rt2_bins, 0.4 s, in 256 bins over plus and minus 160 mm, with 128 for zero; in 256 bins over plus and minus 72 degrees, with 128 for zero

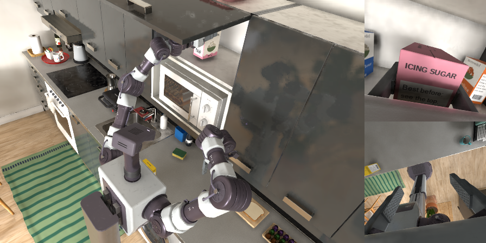R 330 -209 579, 0 0 -100, 0 -100 0, 104. L 691 256 1010, 99 0 14, 0 -100 0, 70. Camera -297 -600 1459, 55 55 -63, 75 -66 9

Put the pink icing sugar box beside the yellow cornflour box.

0 128 128 128 128 128 128 0 127 129 128 128 128 128 118
